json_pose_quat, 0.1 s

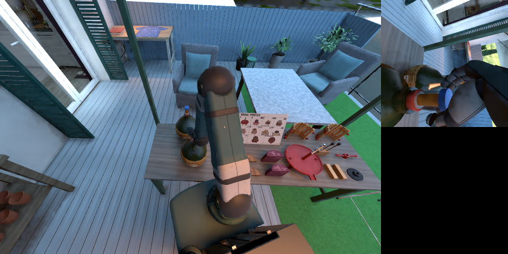R 506 -30 1055, 30 -41 -86, 87 48 7, 56, tips 15 11 124, 21 82 125, 4 83 125. Base. Head -17 52. Camera 12 151 1804, 59 -18 -78, -29 -96 0
{"arm": {"position": [0.506, -0.030, 1.055], "rotation": [0.240, 0.498, 0.827, -0.101], "gripper": 0.056, "thumb": [0.015, 0.011, 0.124], "index": [0.021, 0.082, 0.125], "middle": [0.004, 0.083, 0.125]}, "base": [0.000, 0.000, 0.000], "head": [-0.299, 0.902]}

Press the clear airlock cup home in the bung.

{"arm": {"position": [0.506, -0.029, 1.048], "rotation": [0.240, 0.499, 0.827, -0.102], "gripper": 0.057, "middle": [0.004, 0.084, 0.125]}, "head": [-0.298, 0.901]}
